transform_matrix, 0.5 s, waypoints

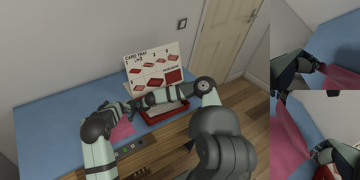R 589 -59 97, 12 4 -99, 95 29 13, 0, tips 13 39 101, 18 47 104, 4 50 104, -11 46 102. L 583 158 106, 12 -2 -99, -42 -91 -4, 0, tips 14 -40 103, 18 -44 105, 4 -44 104, -11 -39 102. Base. Camera 8 190 911, 63 -33 -71, -46 -89 0
right matrix: -0.290 0.949 0.123 0.589 0.957 0.288 0.040 -0.059 0.002 0.130 -0.992 0.097; gripper: 0.000; thumb: 0.013 0.039 0.101; index: 0.018 0.047 0.104; middle: 0.004 0.050 0.104; ring: -0.011 0.046 0.102
left matrix: 0.900 -0.419 0.119 0.583 -0.420 -0.907 -0.016 0.158 0.115 -0.036 -0.993 0.106; gripper: 0.000; thumb: 0.014 -0.040 0.103; index: 0.018 -0.044 0.105; middle: 0.004 -0.044 0.104; ring: -0.011 -0.039 0.102
base: 0.000 0.000 0.000

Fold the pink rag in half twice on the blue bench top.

right matrix: -0.251 0.964 0.083 0.636 0.968 0.250 0.027 -0.057 0.005 0.087 -0.996 0.103; thumb: 0.014 0.046 0.098; index: 0.017 0.040 0.101; middle: 0.004 0.049 0.103
left matrix: 0.813 -0.576 0.087 0.633 -0.577 -0.816 -0.012 0.160 0.078 -0.040 -0.996 0.113; thumb: 0.015 -0.054 0.096; index: 0.016 -0.032 0.100; middle: 0.003 -0.042 0.103
